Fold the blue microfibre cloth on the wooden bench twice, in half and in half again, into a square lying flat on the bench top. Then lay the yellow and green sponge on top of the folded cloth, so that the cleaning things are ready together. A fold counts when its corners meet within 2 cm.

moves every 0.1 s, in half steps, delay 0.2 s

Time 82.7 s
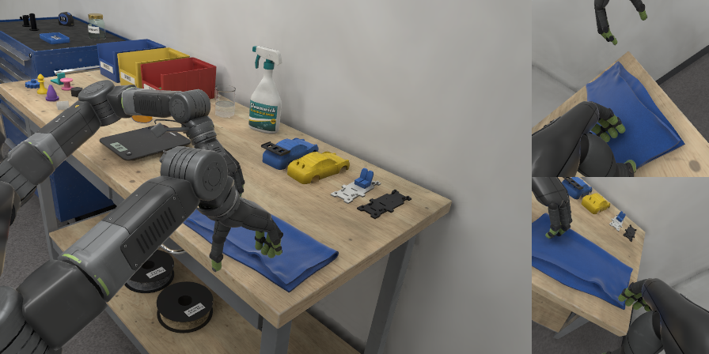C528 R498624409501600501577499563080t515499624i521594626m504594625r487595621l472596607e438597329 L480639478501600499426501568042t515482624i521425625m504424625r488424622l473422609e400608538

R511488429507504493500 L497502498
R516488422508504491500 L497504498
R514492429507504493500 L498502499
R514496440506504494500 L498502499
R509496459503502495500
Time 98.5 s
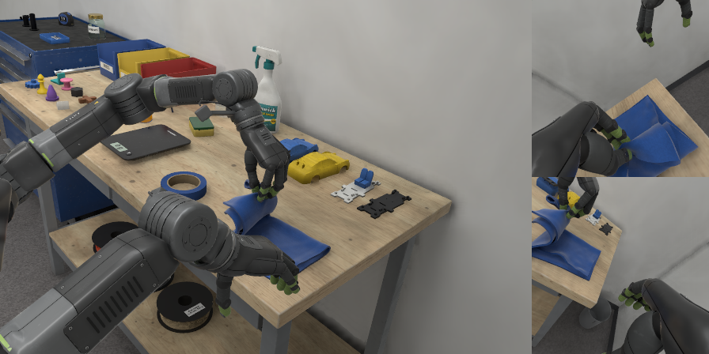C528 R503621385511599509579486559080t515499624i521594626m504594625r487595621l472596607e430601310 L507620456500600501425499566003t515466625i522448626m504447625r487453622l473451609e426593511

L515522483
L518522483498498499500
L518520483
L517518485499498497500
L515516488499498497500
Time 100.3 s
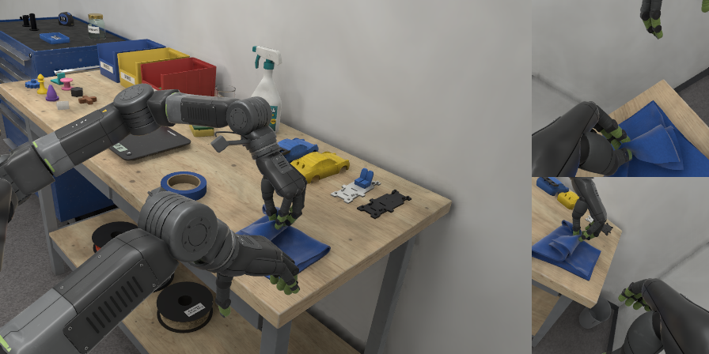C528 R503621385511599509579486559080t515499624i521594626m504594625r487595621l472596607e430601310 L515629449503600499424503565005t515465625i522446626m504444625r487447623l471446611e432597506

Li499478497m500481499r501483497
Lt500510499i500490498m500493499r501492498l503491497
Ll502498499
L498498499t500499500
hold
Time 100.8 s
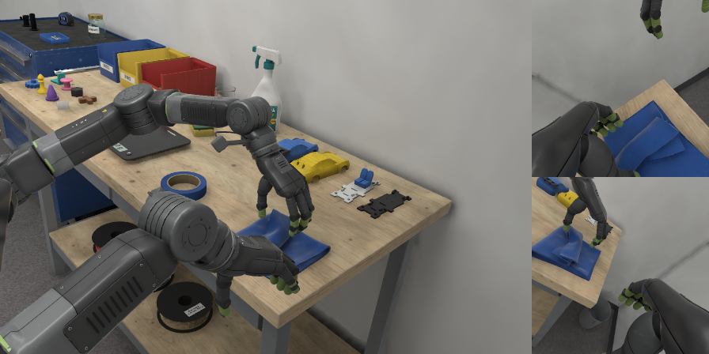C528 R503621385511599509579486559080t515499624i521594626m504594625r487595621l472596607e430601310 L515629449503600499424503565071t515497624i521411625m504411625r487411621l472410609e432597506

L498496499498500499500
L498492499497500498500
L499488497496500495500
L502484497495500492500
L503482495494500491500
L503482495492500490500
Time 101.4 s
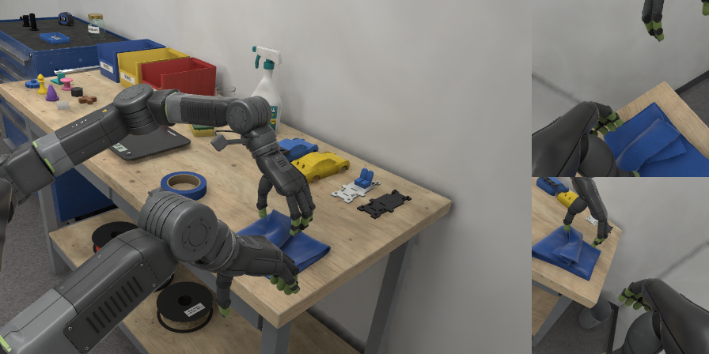C528 R503621385511599509579486559080t515499624i521594626m504594625r487595621l472596607e430601310 L516628448505600497424506565071t515496624i521410625m504410625r487410621l473411609e431597507

L501484494492500490500
L501486494494500491500
L501488494494500494500
L500492496496500495500
hold
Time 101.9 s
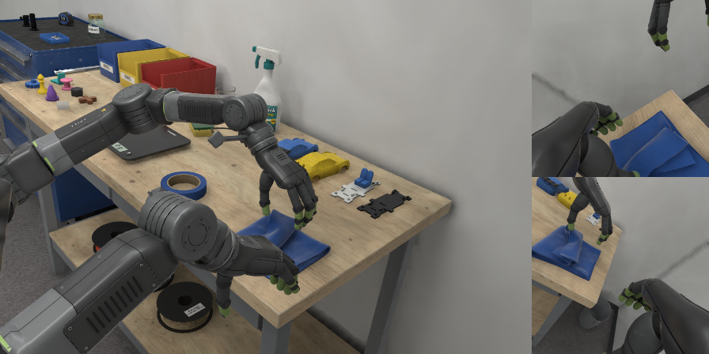C528 R503621385511599509579486559080t515499624i521594626m504594625r487595621l472596607e430601310 L517625447512599491425515565071t515496624i521410625m504410625r487410621l473411609e430598509

hold
hold
L493498503502500501500t500506500i500495500m500494500r500494500l500495499
L487498506t500511500i500489500m500489500r500490500l500491497
L477496514502500504500t500515499i500485499m500484500r500488500l500488495
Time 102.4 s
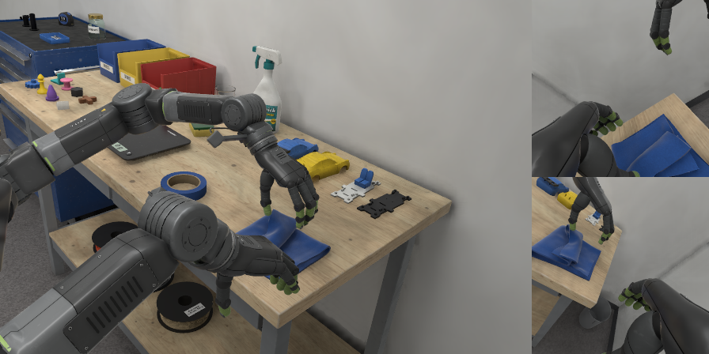C528 R503621385511599509579486559080t515499624i521594626m504594625r487595621l472596607e430601310 L518624446513599489425517564073t515497625i521409625m504409625r487409621l473409608e430598510

L470496521504500505500m500489500l499490495e488506519
L462496526506500506500r500494500
L459496528505500508500r500496500
L456500529506500509500t500501500r500497500
L459498528506500509500
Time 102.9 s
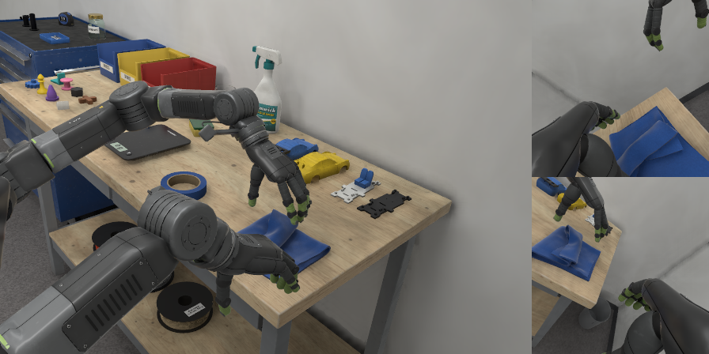C528 R503621385511599509579486560080t515499624i521594626m504594625r487595621l472596607e430600310 L510624452509599493425512565096t515511623i521394624m504394626r487394622l472397603e426598515

L457496527508500510500
L456494529508500510500
L456498529506500509500
L458500530506500509500
L454508535510500511500
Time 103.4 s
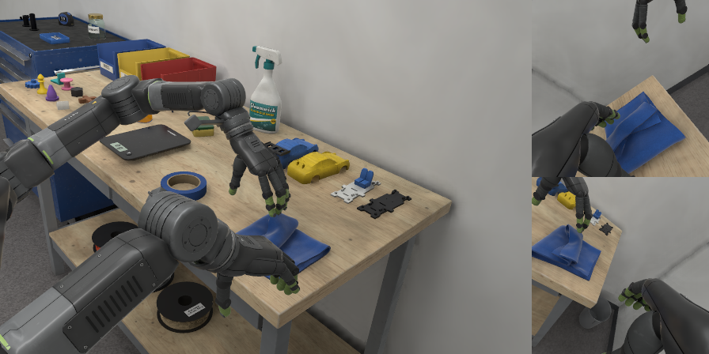C528 R503621385511599509579486559080t515499624i521594626m504594625r487595621l472596607e430600310 L500624460502600499424502565096t515512623i521394624m504394625r487393621l472397603e420596521

L453514534510500511500
L460522529508500510500
L473528521506500506500
L489534510
L499536502
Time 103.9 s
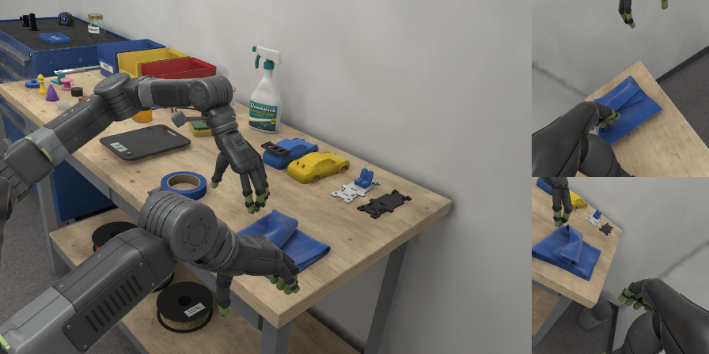C528 R503621385511599509579486559080t515499624i521594626m504594625r487595621l472596607e430600310 L490629468495600506424492565096t515512623i521394624m504394625r487393621l472397603e414598526

L505528496
L504518493
L501506494
L500500496500500500500
hold
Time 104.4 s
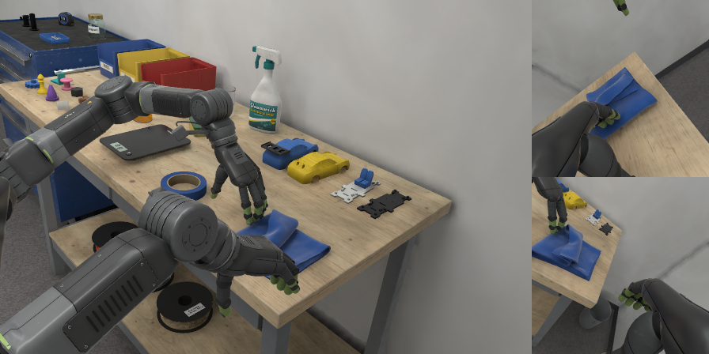C528 R503621385511599509579486559080t515499624i521594626m504594625r487595621l472596607e430600310 L491635468494600506424492565096t515512623i521394624m504394625r487393621l472397603e414600527

L498498499
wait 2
L499496497
L503498495e511506493
L505500492
L507504488
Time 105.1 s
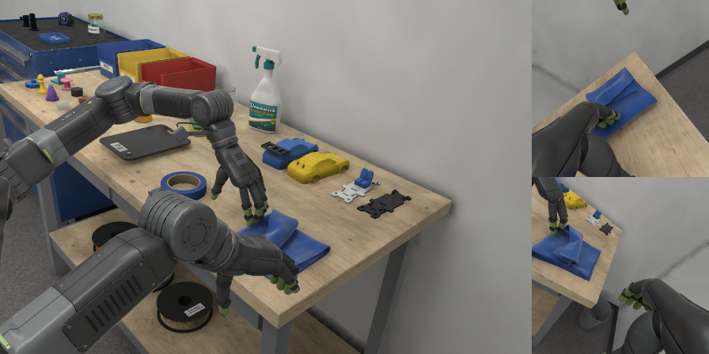C528 R503621385511599509579486559080t515499624i521594626m504594625r487595621l472596607e430601310 L491635467494600506424492565096t515512623i521394624m504394625r487393621l472397603e415600526

L511500486500500500500
L513504487
L516506486
L517504485
L517502485
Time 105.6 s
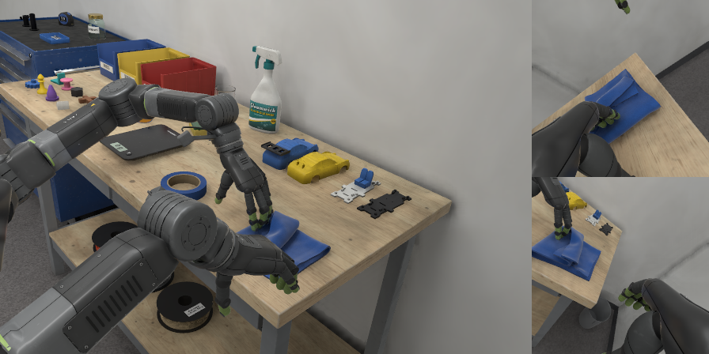C528 R503621385511599509579486559080t515499624i521594626m504594625r487595621l472596607e430601310 L495637464494600506424491565096t515512623i521394624m504394625r487393621l472397603e418600523

L517500485
L516500486
L517500485
L517500485
L515498483
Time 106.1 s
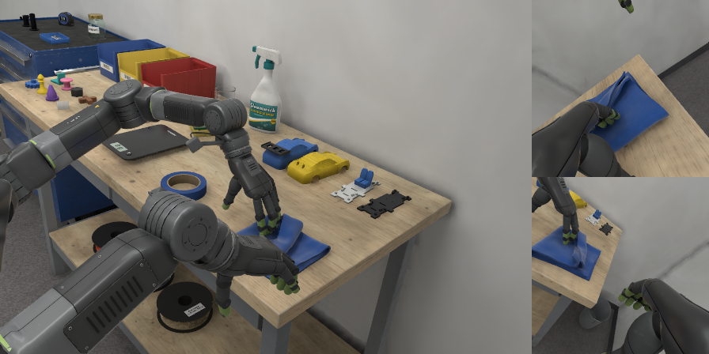C528 R503621385511599509579486559080t515499624i521594626m504594625r487595621l472596607e430601310 L499638461493600506424491565096t515512623i521394624m504394625r487393621l472397603e422599519

L515498483
L515498483
L515500483
L515498484
L515496483
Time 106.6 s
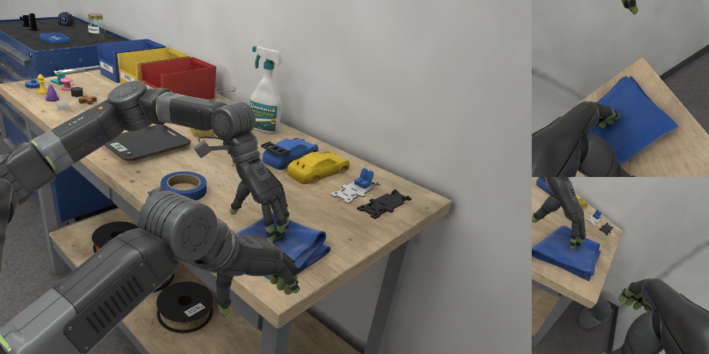C528 R503621385511599509579486559080t515499624i521594626m504594625r487595621l472596607e430601310 L504638457493600506424491565096t515512623i521394624m504394626r487393621l472397603e426599515

L515496483
L515498483
L513498487
L510496488
L507496493
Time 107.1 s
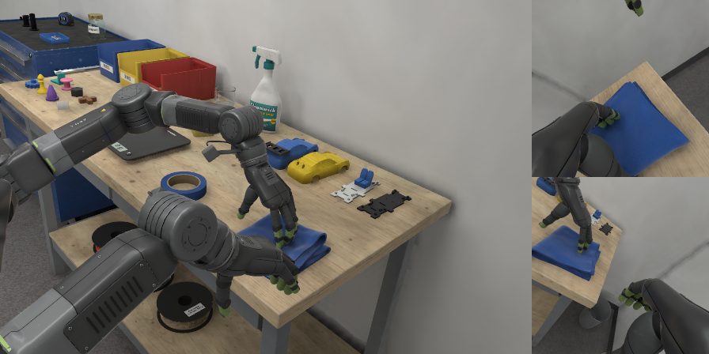C528 R503621385511599509579486559080t515499624i521594626m504594625r487595621l472596607e430601310 L508638453493600506424491565096t515512623i521394624m504394626r487393621l472397603e430598510

L503498495
L500498496
hold
hold
hold
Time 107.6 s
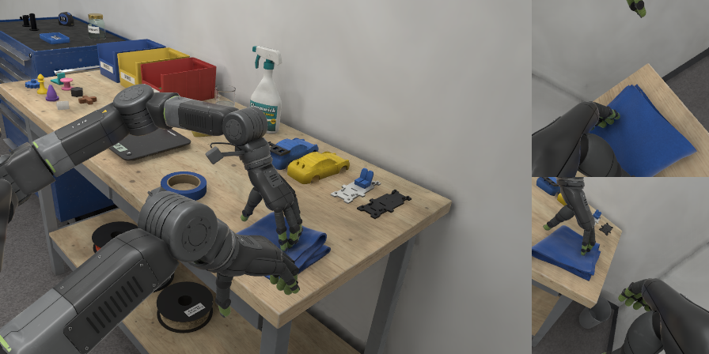C528 R503621385511599509579486559080t515499624i521594626m504594625r487595621l472596607e430601310 L509638451494600506424491565096t515512623i521394624m504394626r487393621l472397603e431598508

L497500501
L497502501
L500504500
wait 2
L498500499
hold
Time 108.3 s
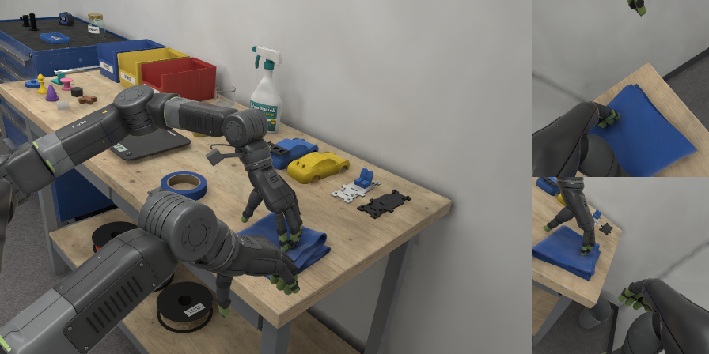C528 R503621385511599509579486559080t515499624i521594626m504594625r487595621l472596607e430601310 L510639452494600506424491565096t515512623i521394624m504394625r487393622l472397603e431598509

Lm500499500
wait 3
L498500499
Lm500499499
L497500501
L496500502m501498499
L493500503
L491498506m500499500
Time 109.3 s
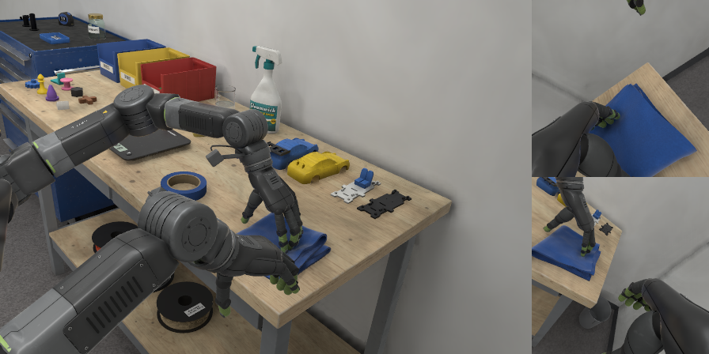C528 R503621385511599509579486559080t515499624i521594626m504594625r487595621l472596607e430601310 L509639452494600506424491565096t515512623i521394624m504394625r487393621l472397603e431599509

L487498509
L483500513m500500501
L482500514m500501501
L479498518
L477498518m500502501
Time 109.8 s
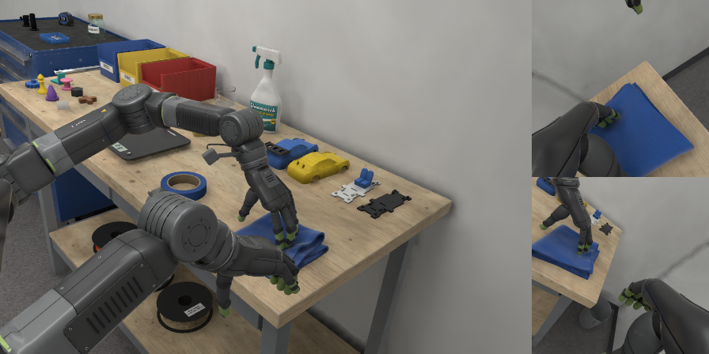C528 R503621385511599509579486559080t515499624i521594626m504594625r487595621l472596607e430601310 L507639454494600506424492565096t515512623i521394624m504391625r487393621l472397603e429599512

L474500519i500501500m500503501
L474498519
L473498521i500501500
L473498523
L473498523m500503500
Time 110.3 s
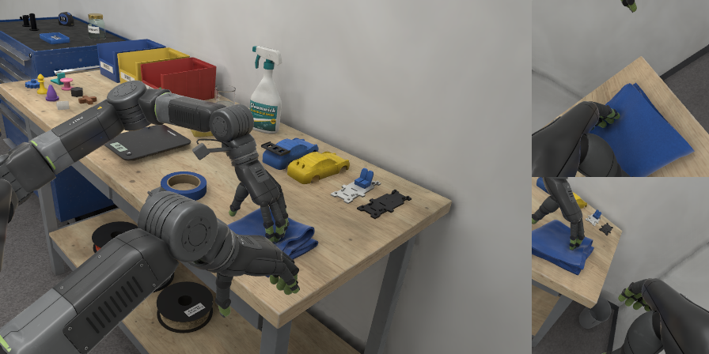C528 R503621385511599509579486559080t515499624i521594626m504594625r487595621l472596607e430601310 L501639459494600506424492565096t515512623i521394624m504393626r487393621l472397603e424599518

L473498521i500501500
L473498521i500503501
L476498520i500504501
L477498518i500505501
L478498517i500505501m499501500
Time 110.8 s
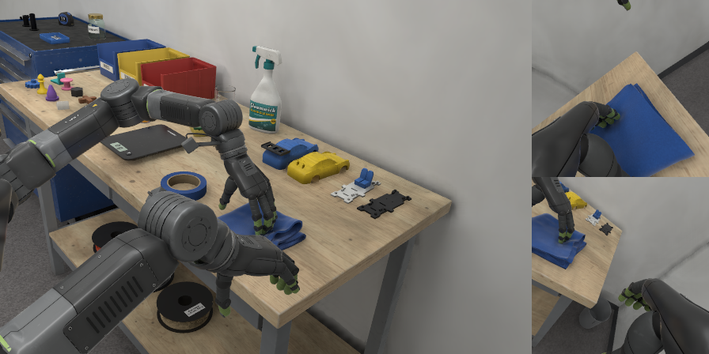C528 R503621385511599509579486559080t515499624i521594626m504594625r487595621l472596607e430601310 L495639465494600506424492565096t515512623i521396624m504394625r487393622l472397603e418600524

L480498516i500505501
L483498513i500505502
L486498510i500506502
L489500507m500499500
L492500505
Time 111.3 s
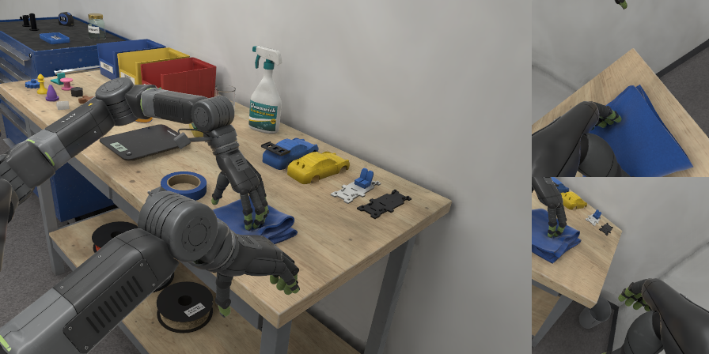C528 R503621385511599509579486559080t515499624i521594626m504594625r487595621l472596607e430601310 L491639469494600506424492565096t515512623i521402626m504395625r487393622l472397603e414601527

hold
Li500502500
Li500501500
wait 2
L497492498t500495501i500504500m500506500r500506500l500504502
L498486496t500489501i500508499m500512500r500511500l500509504
L500474493t500488501i500508499m500512500r500512500l500510505
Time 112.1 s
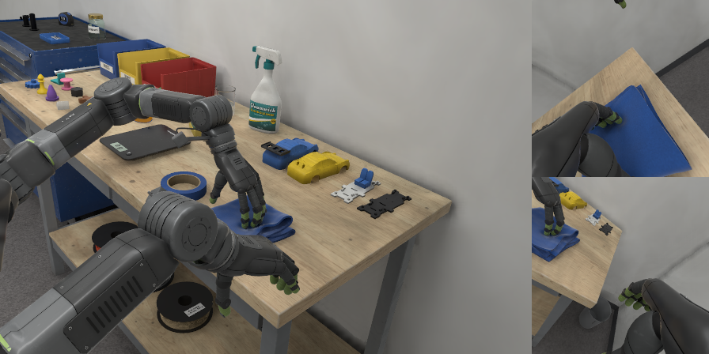C528 R503621385511599509579486559080t515499624i521594626m504594625r487595621l472596607e430601310 L490639469494600506424492565096t515512623i521404626m504394625r487393622l472397603e413601528

L501466487499500497500t500487500i500507499m500512500r500512500l500510503
L503468483t500488500i500510500m500512500r500512500l500512501
L506480480498500496500t500488500i500511500m500512500r500512500l500512501
L509490478t500488500i500512500m500512500r500512500l500512500
L512496474497500498500t500489500i500505500m500512500r500512500l500505500
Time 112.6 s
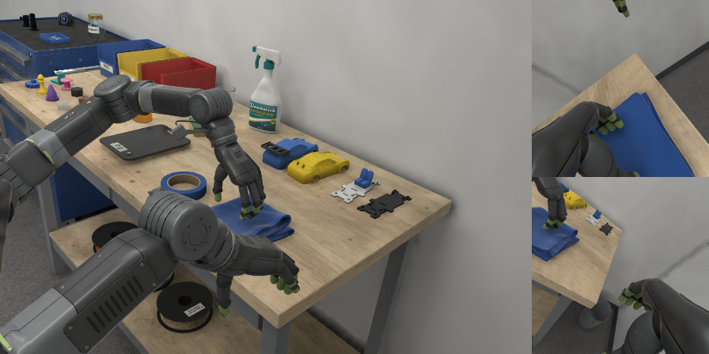C528 R503621385511599509579486559080t515499624i521594626m504594625r487595621l472596607e430601310 L491633467495600506424492565062t515493624i521418626m504413625r487413622l473417609e414598526

L512498470t500490500i500505500m500510500r500510500l500504500
L513500468498498496500t500497500i500504500m500501500l500503500
L512500465t501487497i500511498m500502499
L513500464498498496500t500498500i500501500m500502500
L516498460498498496500t500493499i500503499m500504500
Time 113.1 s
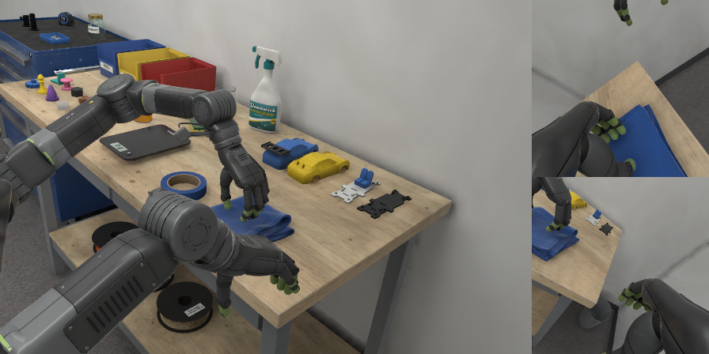C528 R503621385511599509579486559080t515499624i521594626m504594625r487595621l472596607e430601310 L495633460497600503424496565037t515480624i521429626m504426625r487428622l472426609e418597522

L518498457498498496500t501486496i500506498m500506499
L520500456498498496500t500503500i500497500m500501500
L518502460498496496500
L514502471t499511503
L507502481
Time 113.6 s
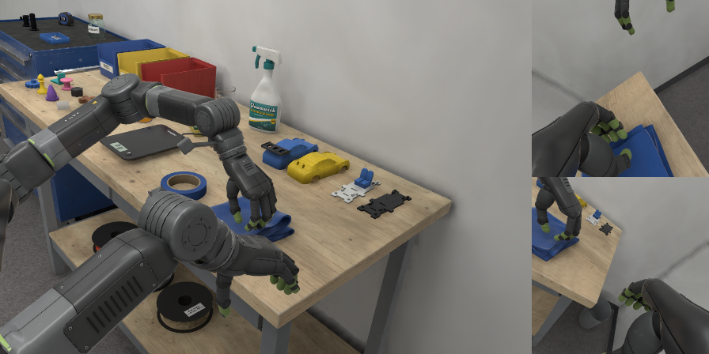C528 R503621385511599509579486559080t515499624i521594626m504594625r487595621l472596607e430601310 L499633450499600501423499563023t516470622i521434624m504431625r487428622l472427609e423595515

hold
hold
hold
L497500498
L497504498498502499500
L494510501
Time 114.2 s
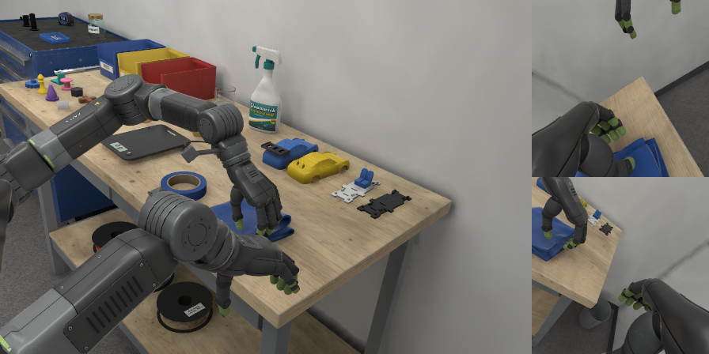C528 R503621385511599509579486559080t515499624i521594626m504594625r487595621l472596607e430601310 L501634446500600501422500563033t515478624i521429625m504430625r487428622l472427609e425594514

L493514503500504500500
L493516503500504500500
L494514501500504500500
L494514501498504499500e503518507
L494514501
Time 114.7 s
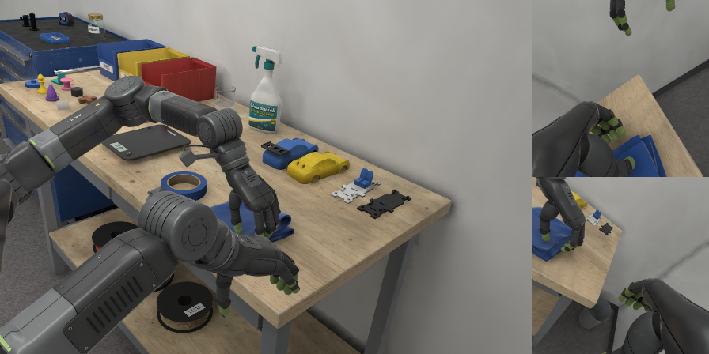C528 R503621385511599509579486559080t515499624i521594626m504594625r487595621l472596607e430601310 L500638447500600500424500565033t515478624i521429625m504430625r487428622l472427609e424596515

L494512501500502500500
L496504500501502498500
L494504499
L496504500
hold
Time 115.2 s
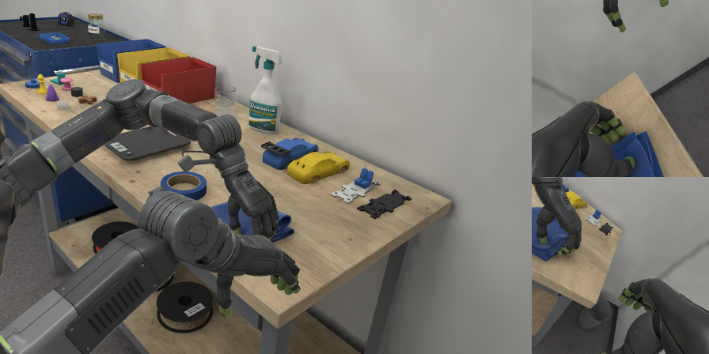C528 R503621385511599509579486559080t515499624i521594626m504594625r487595621l472596607e430602310 L499641447501600500425501566032t515477624i521429625m504430625r487428622l472427609e424598517

Lt501501500
hold
Lt501502500
hold
Lt501496500i500504500m500505500r500506500l500505500
Lt501490500i500510500m500511500r500511500l500511500
Li500511500r500511500
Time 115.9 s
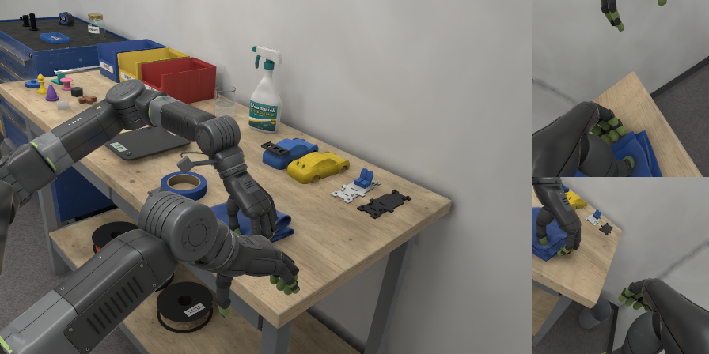C528 R503621385511599509579486559080t515499624i521594626m504594625r487595621l472596607e430602310 L499641447501600500425501566031t515476624i521430625m504431625r487430622l472428609e424598517

Lt501497500i500501500m501500500r500504500l500504500
Lt501492498i500502499m500501499r500504500l500504500
Lt501489497i500504499m500502499r500504500
hold
hold
